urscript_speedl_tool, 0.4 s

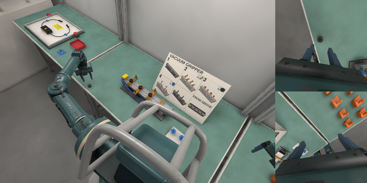R 503 647 131, 0 100 0, 32 0 -95, 110. L -356 829 743, 2 100 0, 93 -2 37, 46. Base. Camera 923, 0 80 60, 100 0 0

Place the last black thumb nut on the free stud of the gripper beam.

speedl(in_tool([0.000, 0.000, 0.000, 0.00, 0.00, 0.00]), a=5) # right
rq_move(0) # right
speedl(in_tool([0.021, -0.009, 0.065, 0.01, 0.00, -0.08]), a=5) # left
rq_move(148) # left
set_base([0.000, 0.000, 0.000])
